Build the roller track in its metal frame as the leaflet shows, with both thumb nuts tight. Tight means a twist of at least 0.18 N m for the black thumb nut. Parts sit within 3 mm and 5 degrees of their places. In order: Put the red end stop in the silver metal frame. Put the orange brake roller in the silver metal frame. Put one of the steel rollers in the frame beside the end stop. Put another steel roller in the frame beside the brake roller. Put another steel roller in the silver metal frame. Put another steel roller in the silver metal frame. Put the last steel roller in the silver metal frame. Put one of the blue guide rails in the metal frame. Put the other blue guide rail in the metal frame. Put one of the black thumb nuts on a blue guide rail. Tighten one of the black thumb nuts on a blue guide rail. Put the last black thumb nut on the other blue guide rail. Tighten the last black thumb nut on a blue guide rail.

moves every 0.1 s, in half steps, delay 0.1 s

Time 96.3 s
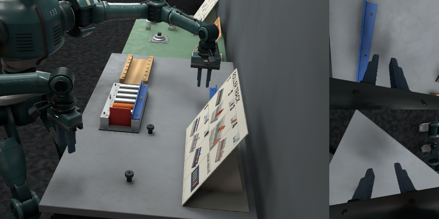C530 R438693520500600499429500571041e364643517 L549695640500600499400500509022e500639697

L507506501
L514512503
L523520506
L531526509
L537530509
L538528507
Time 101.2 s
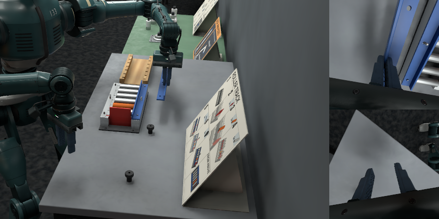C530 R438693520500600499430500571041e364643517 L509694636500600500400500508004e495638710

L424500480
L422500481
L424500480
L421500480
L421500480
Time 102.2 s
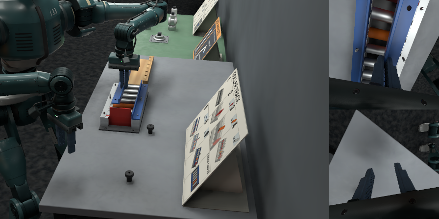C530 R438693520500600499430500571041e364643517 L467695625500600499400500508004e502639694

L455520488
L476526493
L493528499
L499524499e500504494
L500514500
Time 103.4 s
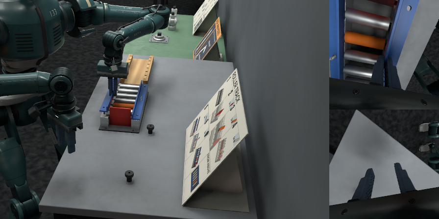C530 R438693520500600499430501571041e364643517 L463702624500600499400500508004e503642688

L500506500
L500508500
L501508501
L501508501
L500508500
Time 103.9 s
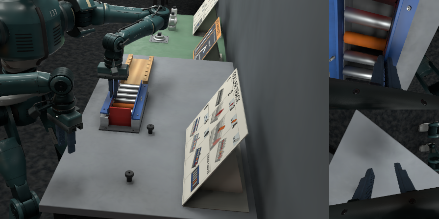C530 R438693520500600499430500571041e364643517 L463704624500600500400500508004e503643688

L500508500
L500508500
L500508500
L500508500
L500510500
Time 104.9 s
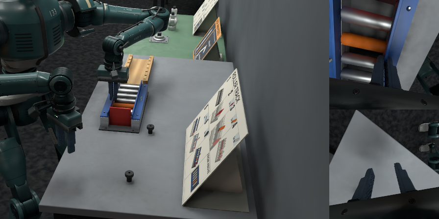C530 R438693520500600499430500571041e364643517 L463706624500600501400500508004e503644687

hold
hold
hold
L501500501499500501500
hold
hold
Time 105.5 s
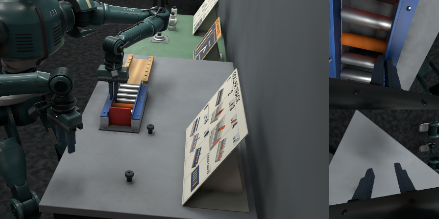C530 R438693520500600499430500571041e364643517 L463706624500600501400500508004e503644687

L501500501499500499500
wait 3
L500500500
hold
L499502501
L499504501
hold
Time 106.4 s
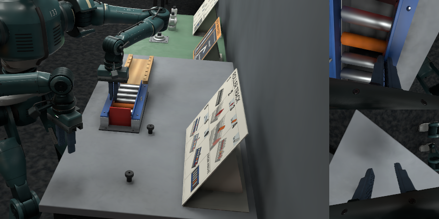C530 R438693520500600499430500571041e364643517 L463706624501600500400501508004e503644687

L500506500
L500508500
L500500500500500500500
hold
hold
hold
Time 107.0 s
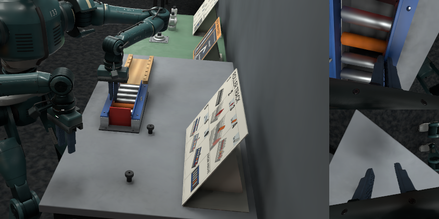C530 R438693520500600499430500571041e364643517 L463706624501600500400501508004e503644687

hold
hold
L497498500497500500500
L497496500496500499500
hold
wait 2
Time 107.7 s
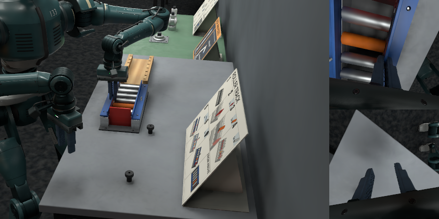C530 R438693520500600499430500571041e364643517 L462706624501600499400501507004e503644688

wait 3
L500500500501500501500
hold
L501500499501500501500
hold
L500502500
L500504500
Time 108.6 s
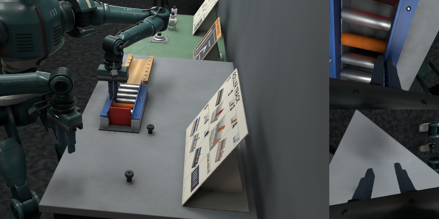C530 R438693520500600499430500571041e364643517 L463706624500600499400500507004e503644688

hold
L500502500
L500502500
L500504500
hold
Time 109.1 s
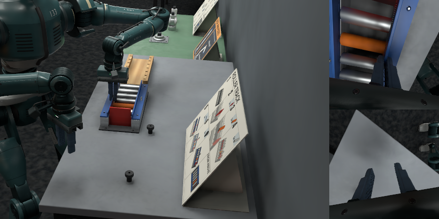C530 R438693520500600499430501571041e364643517 L463707624500600499400500508004e503645688

L500504500
L500506500
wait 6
L500500500500500500500
hold
hold
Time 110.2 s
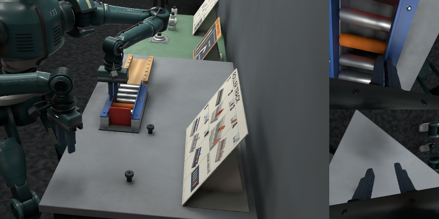C530 R438693520500600499430500571041e364643517 L463707624500600498400500507004e502645688

hold
L500500500500500500514
L500500500500500500510
hold
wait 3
L500486500503500500500
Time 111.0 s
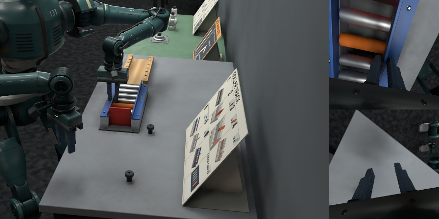C530 R438693520500600499430500571041e364643517 L463707624500600498400500507014e502645688

L500470500
L501448501
L504434504
L513436510
L524450519
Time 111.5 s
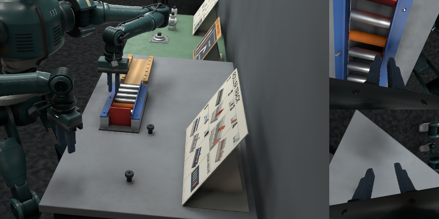C530 R438693520500600499430500571041e364643517 L464694625500600499400500507014e503640690

L542468531
L558482541500500500509
L563490547
L565492548500500500514
L565492548
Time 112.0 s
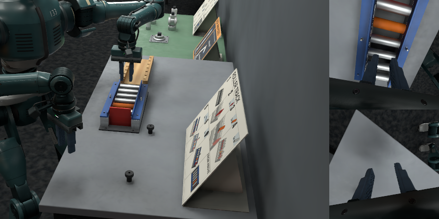C530 R438693520500600499430500571041e364643517 L478689635500600499400500508032e496638708

L568492548501500499509
L566492547
L566492547501500499509
L565494548
L565494548500500500508
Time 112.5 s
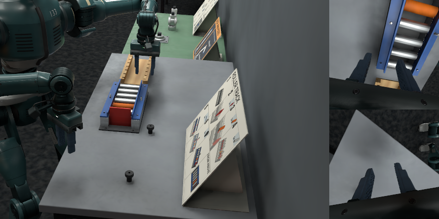C530 R438693520500600499430500571041e364643517 L495687648500600499400500508049e487637722

L558494541
L548494534500500500509
L534496526
L523498517
L513500510
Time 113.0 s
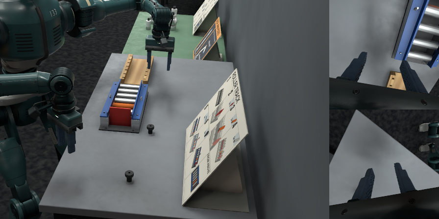C530 R438693520500600499430500571041e364643517 L506686656500600499400500508066e482637727

L506500503
hold
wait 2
B500500506
B499500517
B499500531
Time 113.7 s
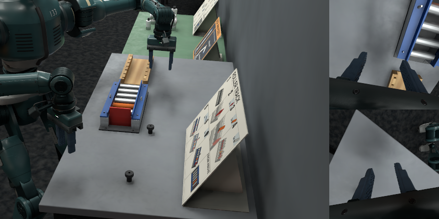C530 R440693520500600499429500570041e366643517 L507686657500600499400500507066e480637729

B499499543
B498499554
B498499563
B497499571
B497499576
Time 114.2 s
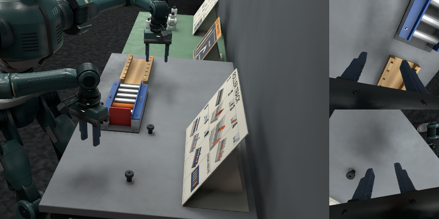C530 R460693534500600499417500556041e390643518 L501686681500600499401500489066e460636748

B497499579
B498499580
B498499580
B498499576
B497499570
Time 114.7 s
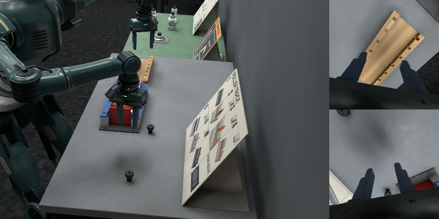C530 R485693562500600499405500530041e423643527 L483686715500600499408500461066e425636768

B497499562
B498500554
B499500543
B499500531
B499499518
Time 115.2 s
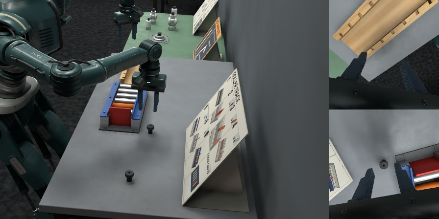C530 R498693586500600499401500511041e442643537 L466686735501600499417500443066e401636775

hold
hold
hold
L500500500
hold
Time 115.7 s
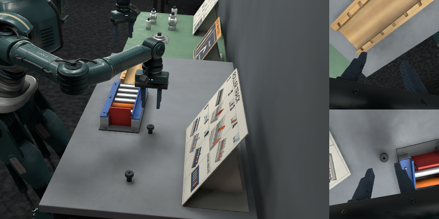C530 R499693588500600499400500509041e443643538 L463686736500600499419500442066e399637775

hold
R500508500
R500518503
R501534504
R501544504500498500500
R503552503
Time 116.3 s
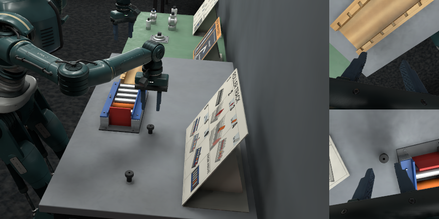C530 R499697589500600499400500509041e443646538 L463686736501600499419500442066e399637775

R503552503
R501550504
R500544503
R501538501
R501532499
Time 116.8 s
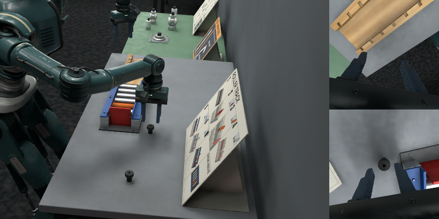C530 R499710590500600499400500508041e443651540 L463686736501600499419500442066e399637775

R500526500
R499518501
hold
R500502500
R500500500500500500474
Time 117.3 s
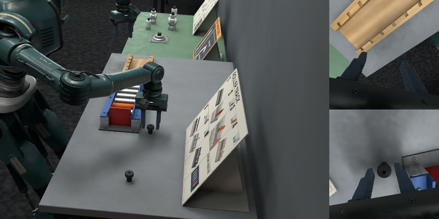C530 R499715590500600499400500508041e443653540 L463686736500600499419500442066e399637775

hold
hold
hold
hold
hold
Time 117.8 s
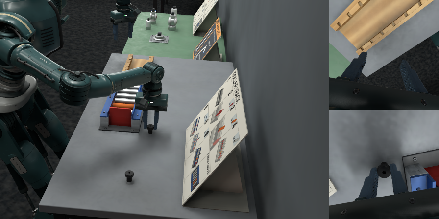C530 R499715590500600499400500508025e443653540 L463686736500600499419500442066e399637775

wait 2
R500486500
R500470500
R500446500
R500432500
R499426504
R496434513
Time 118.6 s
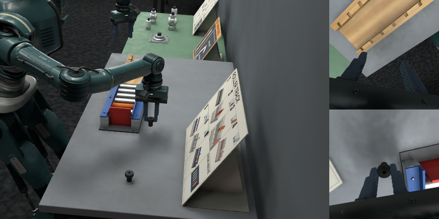C530 R499703590501600499400501508025e444647539 L463686736500600499419500442066e399636775

R493448527
R490462541
R487478555
R483488568
R480496573
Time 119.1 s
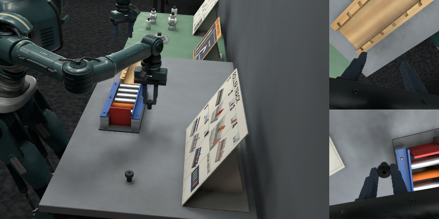C530 R497692599500600499400500508025e447644545 L463686736500600499419500442066e399637775

R480498576
R481498575
R480498576
R478502578
R480508576
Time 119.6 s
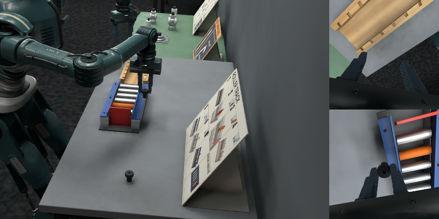C530 R491692619500600498400500508025e453644557 L463686736500600499419500442066e399637775

R486514556
R494520528
R497524508
R499522501
R499514501
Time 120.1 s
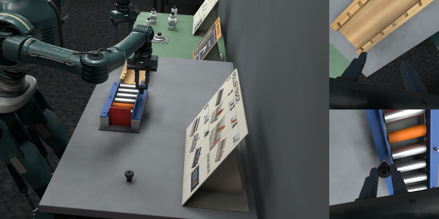C530 R489696629500600499400500508025e455647562 L463686736500600499419500442066e399637775

hold
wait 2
R501500499
R501504499
R501506499
R500506500
